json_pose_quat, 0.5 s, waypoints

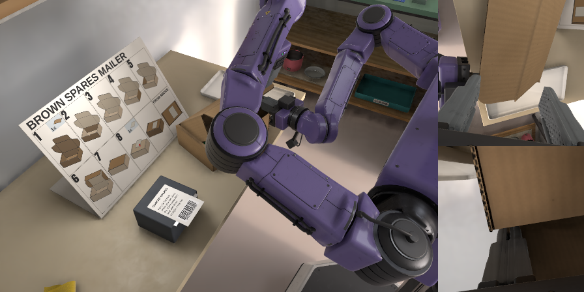R 519 -112 109, 98 -15 -12, 15 99 -1, 2. L 500 -49 255, 27 -5 -96, 95 -14 27, 70. Base. Camera 112 608 794, 42 -54 -73, -80 -60 -2
{"right": {"position": [0.519, -0.112, 0.109], "rotation": [0.661, 0.051, 0.747, -0.053], "gripper": 0.002}, "left": {"position": [0.500, -0.049, 0.255], "rotation": [0.108, 0.751, 0.645, 0.085], "gripper": 0.070}, "base": [0.000, 0.000, 0.000]}

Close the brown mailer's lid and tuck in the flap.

{"right": {"position": [0.520, -0.113, 0.109], "rotation": [0.661, 0.051, 0.747, -0.052], "gripper": 0.000}, "left": {"position": [0.522, -0.059, 0.201], "rotation": [0.012, 0.759, 0.651, 0.003]}}
